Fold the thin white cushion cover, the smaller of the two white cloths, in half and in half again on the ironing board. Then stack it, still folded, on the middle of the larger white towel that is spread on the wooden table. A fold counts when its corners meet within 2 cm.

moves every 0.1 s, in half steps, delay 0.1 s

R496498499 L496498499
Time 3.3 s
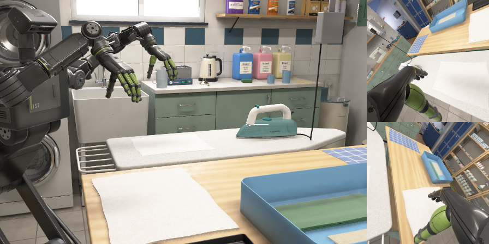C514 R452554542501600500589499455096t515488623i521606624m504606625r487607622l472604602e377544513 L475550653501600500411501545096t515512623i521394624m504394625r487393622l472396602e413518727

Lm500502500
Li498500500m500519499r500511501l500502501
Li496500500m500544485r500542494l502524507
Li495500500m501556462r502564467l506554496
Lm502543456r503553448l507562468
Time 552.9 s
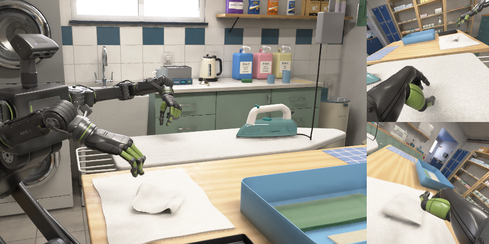C514 R466591474531595509594470485000t541570588i516566629m505552600r488555604l473562599e364578502 L481600644476589461436515575017t515476624i515431625m506457574r490460566l479461560e424580730

Rt486483495i500495499r501495477l504489474
Rt495495499i500498499r500500492l504499493
R500498502t497498498i500497499l501500495
R509502506498510498500
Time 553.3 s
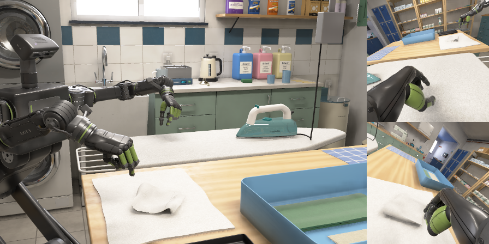C514 R466591474531595509594470484000t523546582i517551625m507544575r490540567l477538564e364578502 L481600644476589461436515575017t515476624i515431625m506457574r490460566l479461560e424580730

R520506512494522497500i501496499
R527510517493528497500i500498500
R531510518491528494500
R533512519491530494500
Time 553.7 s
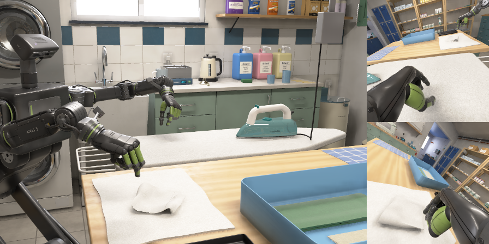C514 R471593477534594500590467471000t521544580i517547624m507543575r490540566l478538560e363579502 L481600644476589461436515575017t515476624i515431625m506457574r490460566l479461560e424580730

R531512518491532494500
R531512520489532494500
R531512520489532494500
R529514518491530496500
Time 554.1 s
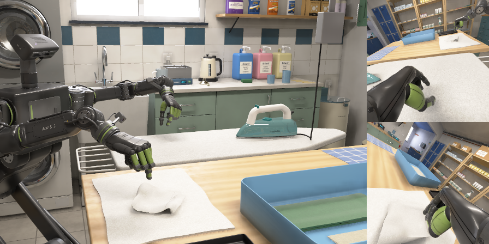C514 R479596480537592485580461454000t521544580i517546624m507543575r490540566l478538560e366580504 L481600644476589461436515575017t515476624i515431625m506457574r490460566l479461560e424580730

R526516515490530498500e541496528
R524518515490532498500
R524516515490532498500
R522518514492530500500
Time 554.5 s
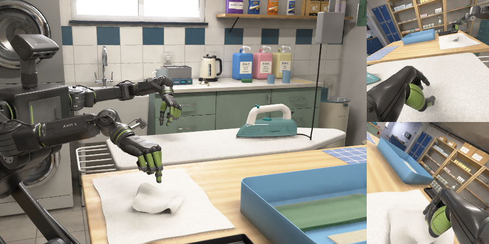C514 R485600483533590470567456440000t521544580i517546624m507543575r490540566l478538560e375580510 L481600644476589461436515575017t515476624i515431625m506457574r490460566l479461560e424580730

R520518514490530500500
R518516514490528498500
R516514511492524498500
R507506505496514499500
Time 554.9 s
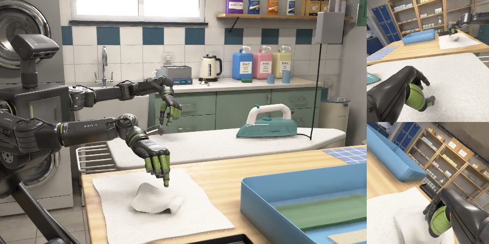C514 R489604486526587458552451430000t521544580i517546624m507543575r490540566l478538560e385581520 L481600644476589461436515575017t515476624i515431625m506457574r490460566l479461560e424580730

R500500502
hold
hold
hold
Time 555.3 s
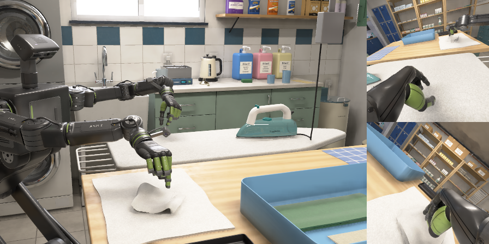C514 R490605486525587456550450429000t521544580i517546624m507543575r490540566l478538560e388581524 L481600644476589461436515575017t515476624i515431625m506457574r490460566l479461560e424580730

hold
R493494507502508498500
R485492513505516497500
R482488519507520495500
R480488519507524495500
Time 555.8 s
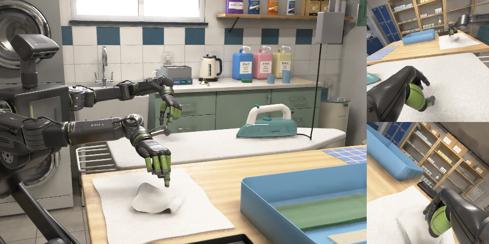C514 R489604488523587457545451425000t521544580i517546624m507543575r490540566l478538560e389581526 L481600644476589461436515575017t515476624i515431625m506457574r490460566l479461560e424580730

R480488521509524496500
R479490523509526494500
R479488523509526494500
R479488523509526496500
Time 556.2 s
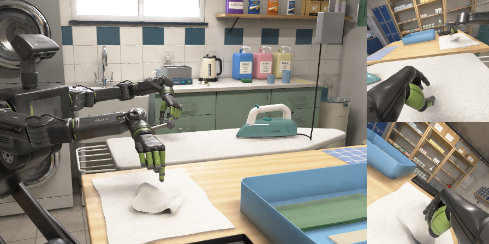C514 R485602492519589458528454416000t521544580i517546624m507543575r490540566l478538560e391580529 L481600644476589461436515575017t515476624i515431625m506457574r490460566l479461560e424580730

R478488520509526496500
R479488523507526495500
R480488521507526495500
R480488519509524494500
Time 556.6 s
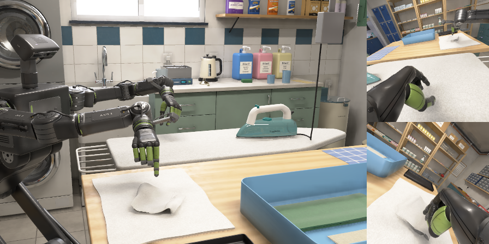C514 R481600497515591461510459409000t521544580i517546624m507543575r490540566l478538560e394578534 L481600644476589461436515575017t515476624i515431625m506457574r490460566l479461560e424580730

R481490517507520495500
R483492513505516497500
R490494508504510499500
hold
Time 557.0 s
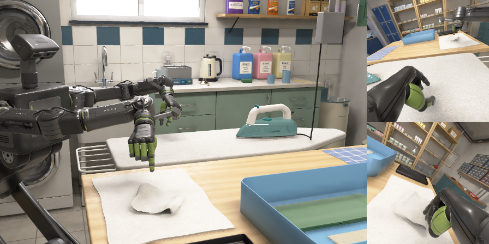C514 R478598501513592463494464407000t521544580i517546624m507543575r490540566l478538560e396576539 L481600644476589461436515575017t515476624i515431625m506457574r490460566l479461560e424580730

R496498501500500500500
R496498499
hold
hold
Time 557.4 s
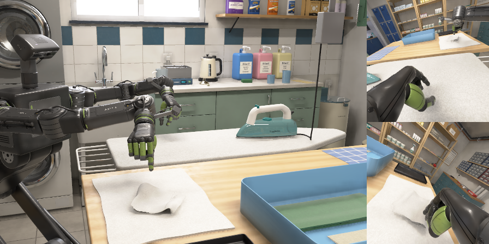C514 R477598502512592464492465407000t521544580i517546624m507543575r490540566l478538560e397576540 L481600644476589461436515575017t515476624i515431625m506457574r490460566l479461560e424580730

Ri500502501
Rt500500507i499510503
Rt498493527i497529505
Rt496470542i497541503
Rt495447535i499547497l501501499
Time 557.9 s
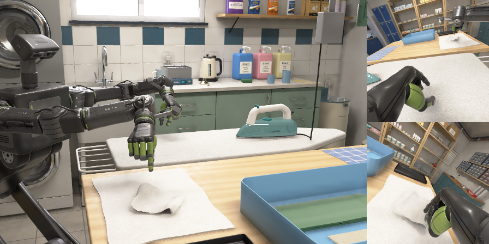C514 R477598502512592464493464407000t520544589i516557627m507543575r490540566l478538560e397576540 L481600644476589461436515575017t515476624i515431625m506457574r490460566l479461560e424580730

Ri501534495
Ri501519495
Rt500489498l501500500
Rt500494499
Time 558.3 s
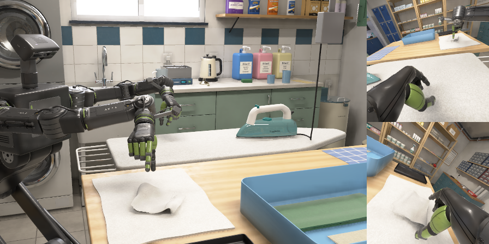C514 R477598502512592464493464407065t515493624i516603625m507543575r490540566l478539559e397576540 L481600644476589461436515575017t515476624i515431625m506457574r490460566l479461560e424580730

hold
Rt500515501i500490500
Ri500489500
Rt500515501
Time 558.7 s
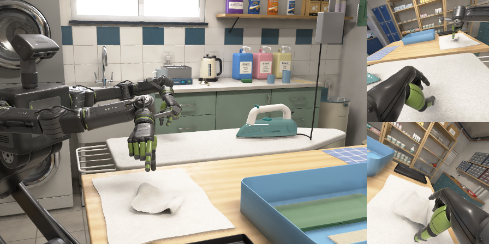C514 R477598502512592464493464407060t515496624i515596626m507543575r490540566l479539559e397576540 L481600644476589461436515575017t515476624i515431625m506457574r490460566l479461560e424580730

Rt499511500i499490500
Rt500506500i500494500m500500499r500500499
Rt500504500i500496500
Rt500502500i500498500
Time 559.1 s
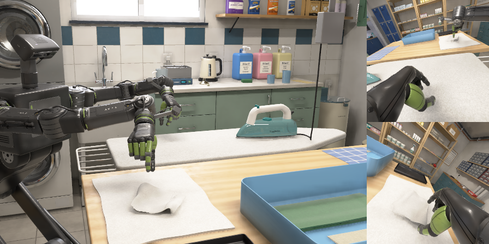C514 R477598502512592464493464407040t515509625i515585625m507544574r490540566l479539559e397576540 L481600644476589461436515575017t515476624i515431625m506457574r490460566l479461560e424580730

Rt500512499i500488499m500500498r500500498l500500499
Rt500502500i500496500m499500500r501500500l501500500
Rt501511499i501488499m500500499r500500498l500500499
R496504497t500495500i500505500m500500502r500500501l500500501
R495516493m500500501
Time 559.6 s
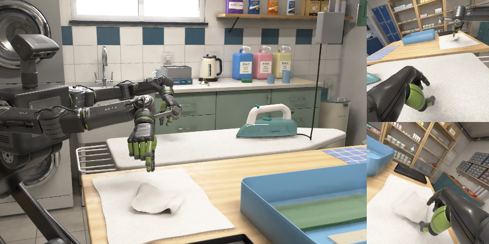C514 R477598502512592464493464407030t515516624i515577625m506543573r490540565l479539559e397576540 L481600644476589461436515575017t515476624i515431625m506457574r490460566l479461560e424580730

R496526491
R496530489
R496530489
R496526489
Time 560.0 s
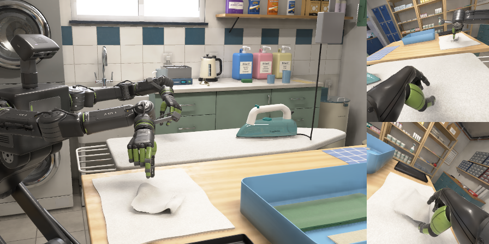C514 R477603500512592464493465407036t515512624i515582625m506543574r490540566l478539560e396579539 L481600644476589461436515575017t515476624i515431625m506457574r490460566l479461560e424580730

R496518491
R495514493
R497508495
R496504497
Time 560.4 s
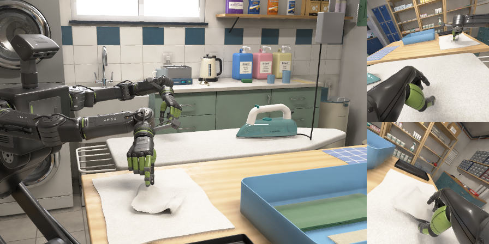C514 R477608498512592464493464407036t515512624i515582625m506543574r490540566l478539560e396581537 L481600644476589461436515575017t515476624i515431625m506457574r490460566l479461560e424580730

hold
hold
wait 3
R496498497
hold
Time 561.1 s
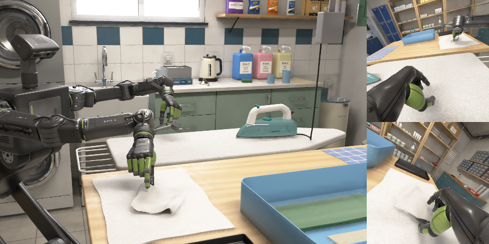C514 R477609498512592464493465407036t515512624i515582625m506543574r490540566l478539560e396582537 L481600644476589461436515575017t515476624i515431625m506457574r490460566l479461560e424580730

hold
hold
R498486502500494500500e496488489
R497474506502488502500t500501500i500499500
R495468503502484502500
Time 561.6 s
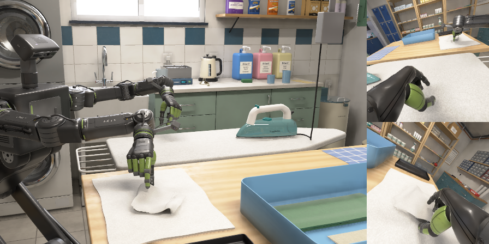C514 R477608498512592464494464407036t515512624i515582625m506543574r490540566l478539560e395581536 L481600644476589461436515575017t515476624i515431625m506457574r490460566l479461560e424580730

R495472503501484504500t500502500
R496474499501480506500t500506500i500495500m500500499r500500499l501500499
R496476499498474508500t500503500i500497500m500500501r500500501l501500500
R493480495497470507500t500505500i500494500m500500499r500500499l500500499
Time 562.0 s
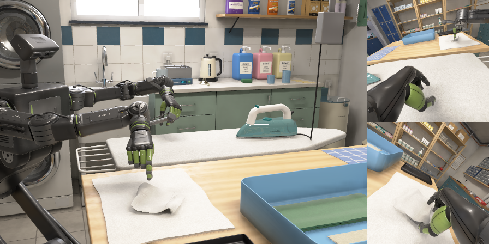C514 R477603499514593466508465407033t515514624i515580625m506543574r490540566l479539560e392579530 L481600644476589461436515575017t515476624i515431625m506457574r490460566l479461560e424580730

R491482492496468509500t500499500i500500501m500500501r500500501l500500501
R492486488496466509500t500504500i500496500m500500499r500500499l500500499
R492486486496466509500t500499500i499500500m500500501r500500501l500500501
R491490484496466509500t500504500i500494499m500500499r500500499l500500499
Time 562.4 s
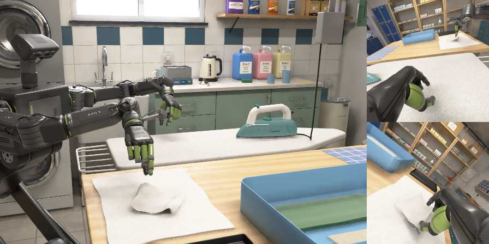C514 R476599497515593467532464412029t515517624i515577626m506543574r490540566l479539559e386579521 L481600644476589461436515575017t515476624i515431625m506457574r490460566l479461560e424580730

R489492484496466509500t499500500i500499500m500500501r500500501l500500501
R487494481496466509500t500505500i501495500m500500499r500500499l501500499
R488494479496466509500t500502500i500500501m500500501r500500501l501500500
R488496477496466509500t500504500i500496500m500501500r500500499e467496469
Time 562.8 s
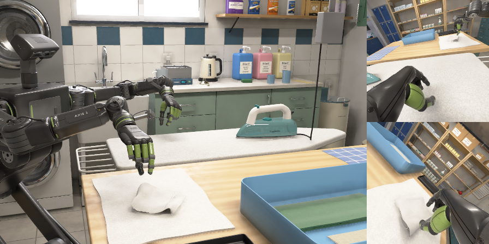C514 R474597494516593467555464425025t515519624i515573625m506543574r490540566l479539559e378579513 L481600644476589461436515575017t515476624i515431625m506457574r490460566l479461560e424580730

R488498477496466509500t500499500i499500500m500500501r500500501e467496471
R486500475496468509500t500501500e468500474
R486502475496466509500i500499500e470504476
R487500473496466509500t500505499i501494499m500500499r500500499e472502478
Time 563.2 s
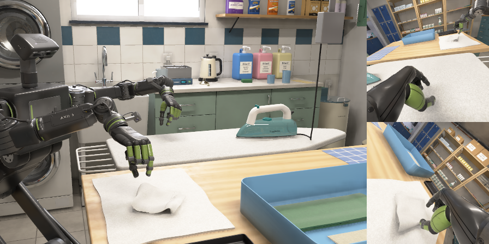C514 R472598489517593468575467443022t515521624i515572625m506543574r490540566l479539559e371579507 L481600644476589461436515575017t515476624i515431625m506457574r490460566l479461560e424580730

R487500473496466509500t500503500i500497500m500501500r500501500e473500483
R488502475493468507500t500505499i500495499m500500499r500500499e477500483
R488504475491468506500t500500501i500501500m500500501r500500501
R486504475489466506500i500501500
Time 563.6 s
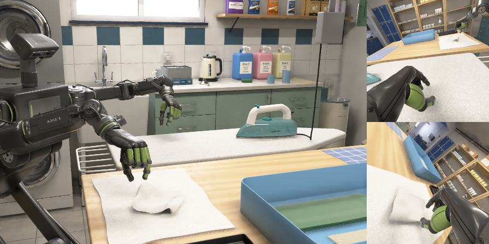C514 R470598484518593469589471465016t515525624i515568625m506544574r490540566l479539559e365579503 L481600644476589461436515575017t515476624i515431625m506457574r490460566l479461560e424580730

R486502475485466503500
R486504477485468503500
R488504479485468503500
R490506478485466503500
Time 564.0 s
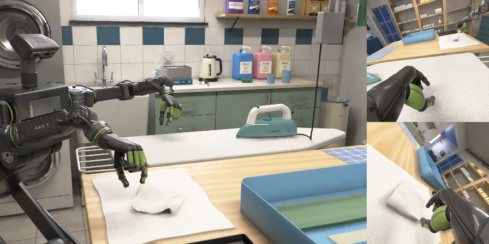C514 R468599479523591464596473491017t515524625i516569625m506543575r490540567l479539559e360580500 L481600644476589461436515575017t515476624i515431625m506457574r490460566l479461560e424580730

R490508480485466503500
R491508482483468503500
R491508484483468503500
R492508486485466505500
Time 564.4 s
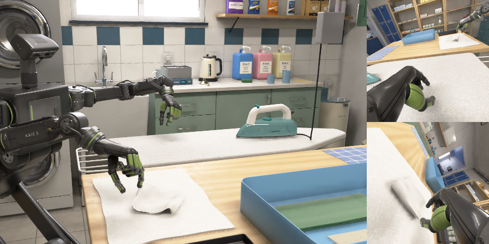C514 R467601474530587460595476518017t515524625i516569625m506543575r490540567l479539559e357582499 L481600644476589461436515575017t515476624i515431625m506457574r490460566l479461560e424580730

R494510487485468505500
R498514491485468503500
R497514493485468501500
R497514495487472502500
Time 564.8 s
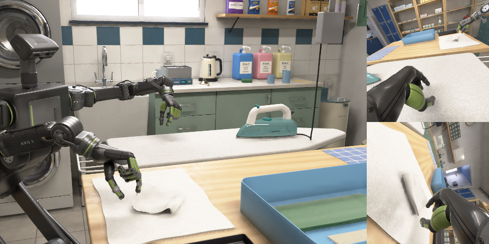C514 R466604471537583459589482543017t515524625i515569625m506543575r490540567l479539559e358583499 L481600644476589461436515575017t515476624i515431625m506457574r490460566l479461560e424580730

R499516496490474500500
R500518498490476498500
R500518498490478498500
R498508500494486499500
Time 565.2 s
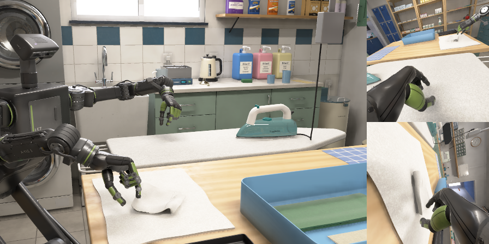C514 R467608471545580460578487561017t515524625i515569625m506543575r490540567l479539559e360586501 L481600644476589461436515575017t515476624i515431625m506457574r490460566l479461560e424580730

hold
hold
R498498500
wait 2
R500506500495504503500
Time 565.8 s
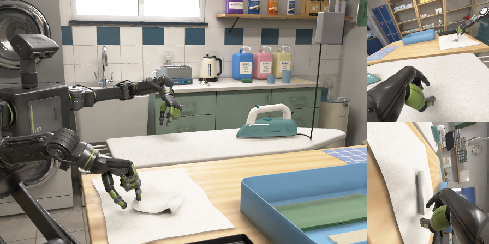C514 R467609471548579461574488566017t515524625i515569625m506543575r490540567l479539559e361587501 L481600644476589461436515575017t515476624i515431625m506457574r490460566l479461560e424580730

R502514502491506506500
R501514504488508508500
R499510504491508506500e498494498
R498504502493504503500e496494497
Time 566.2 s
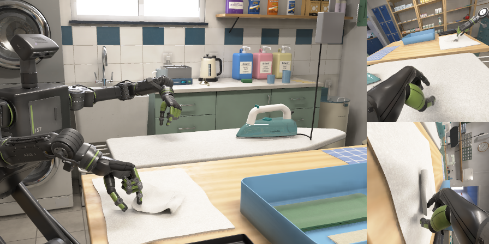C514 R468612471543578455577495564017t515524625i515569625m506543575r490540567l479539559e361587501 L481600644476589461436515575017t515476624i515431625m506457574r490460566l479461560e424580730

R496500499498502502500
hold
R498498500
hold
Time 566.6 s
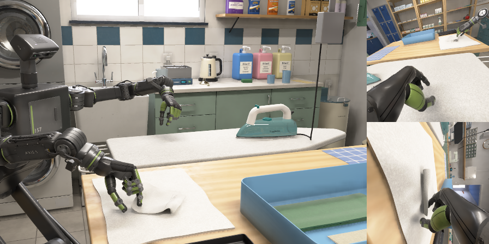C514 R468612471540578452578498562017t515524625i515569625m506543575r490540567l479539559e361586501 L481600644476589461436515575017t515476624i515431625m506457574r490460566l479461560e424580730

hold
R498500500
R498502500
hold
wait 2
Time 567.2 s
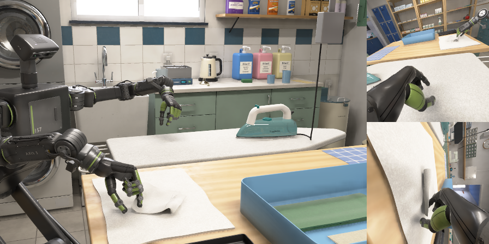C514 R468613471540578452578498562017t515524625i515569625m506543575r490540567l479539559e361586501 L481600644476589461436515575017t515476624i515431625m506457574r490460566l479461560e424580730

R498500502
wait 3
R498500500
R498502500i499500500
hold
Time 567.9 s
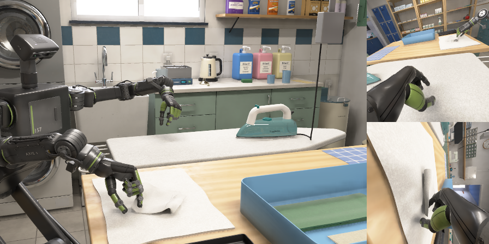C514 R468613471541578452578498562017t515524625i515569625m506543575r490540567l479539559e361586501 L481600644476589461436515575017t515476624i515431625m506457574r490460566l479461560e424580730

hold
hold
hold
Ri500501501
R498500500
Rt500500499
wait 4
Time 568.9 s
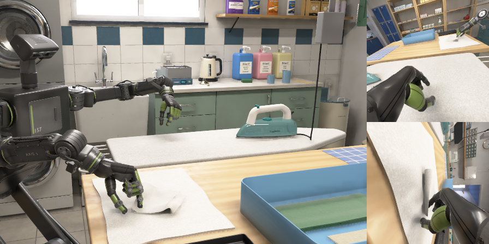C514 R468614471541578452578497562017t515524624i515569626m506543575r490540567l479539559e361586501 L481600644476589461436515575017t515476624i515431625m506457574r490460566l479461560e424580730

R498502500i500500499
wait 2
Rt500500501
hold
Rt500501501i501501501
hold
R500500498
R504502499
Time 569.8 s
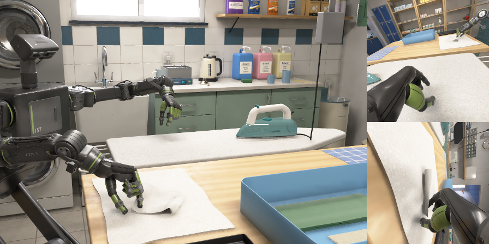C514 R468614471541578452578497562017t515525625i515569626m506543575r490540567l479539559e361587501 L481600644476589461436515575017t515476624i515431625m506457574r490460566l479461560e424580730

R508502500i500501500
R511502498
R513502498t501500499
R513502498
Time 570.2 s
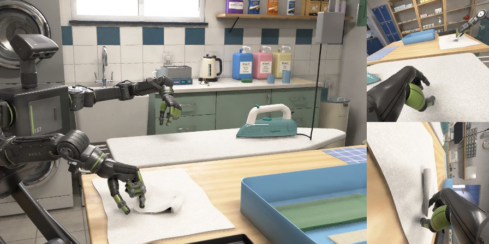C514 R470614471541578452578497562017t515524625i516568625m506543575r490540567l479539559e363586502 L481600644476589461436515575017t515476624i515431625m506457574r490460566l479461560e424580730

R513502498i499503500
R513502496
R513502498
R511500498i500503501
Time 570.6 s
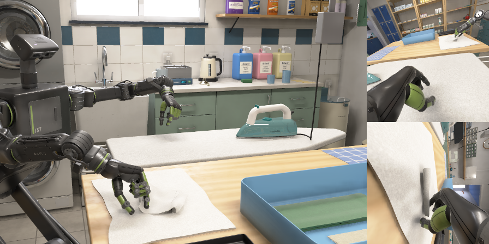C514 R473614470541578452578497562017t515524624i515568625m506543575r490540567l479539559e367585505 L481600644476589461436515575017t515476624i515431625m506457574r490460566l479461560e424580730

R506500499
R504500499i500503501
Rt500501500
hold
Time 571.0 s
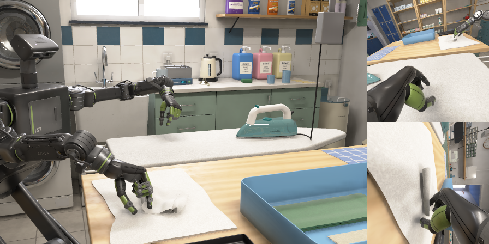C514 R474614470541578452578497562017t515524624i515569625m506543575r490540567l479539559e370585506 L481600644476589461436515575017t515476624i515431625m506457574r490460566l479461560e424580730

hold
R496502499t499500500
R494502501
R490502500
R485500501
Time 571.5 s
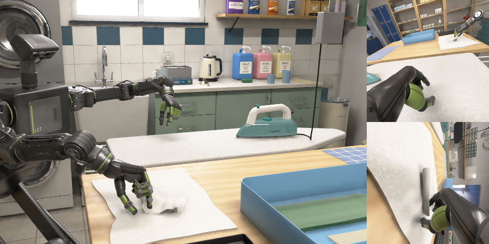C514 R474614470541578452578497562017t515525624i515570626m506543575r490540567l479539559e369585506 L481600644476589461436515575017t515476624i515431625m506457574r490460566l479461560e424580730

R481500503
R479502502t501500500
R480502500i501499500
R482500501i501497500
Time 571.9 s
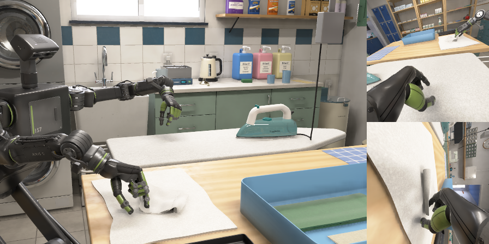C514 R471614471541577452578497562019t514525624i514573626m506543575r490540567l479539559e365586503 L481600644476589461436515575017t515476624i515431625m506457574r490460566l479461560e424580730

R484500501
R484502501i501496499
R488502500
R490502500i501496499
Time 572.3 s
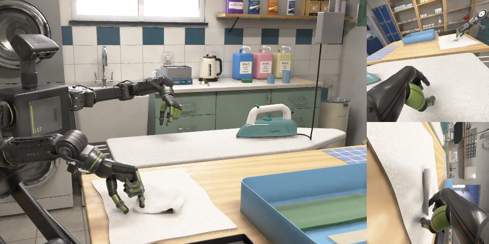C514 R468614471541577452578497562018t515525624i515571626m506543575r490540567l479539559e361587501 L481600644476589461436515575017t515476624i515431625m506457574r490460566l479461560e424580730

hold
Rt500499501
Ri501497500
hold
hold
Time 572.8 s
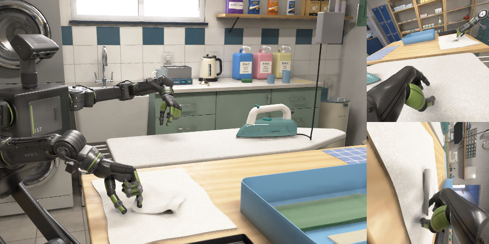C514 R467614471541577452578497562018t515524625i515570625m506543575r490540567l479539559e360587501 L481600644476589461436515575017t515476624i515431625m506457574r490460566l479461560e424580730

R498500502491508504500i500496500
R499498504484516509500
R500498502488512508500
R502500500495506503500i501497499
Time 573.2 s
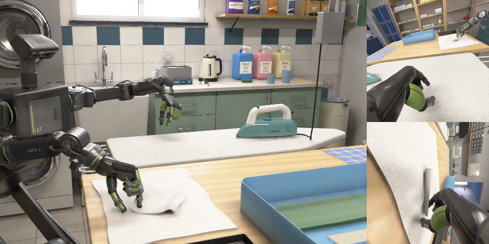C514 R467613472535575444582504557017t515524625i515569626m506543575r490540567l479539559e360586500 L481600644476589461436515575017t515476624i515431625m506457574r490460566l479461560e424580730

R504500499
R507500497i501499499
R507500497i500501500
R505500497
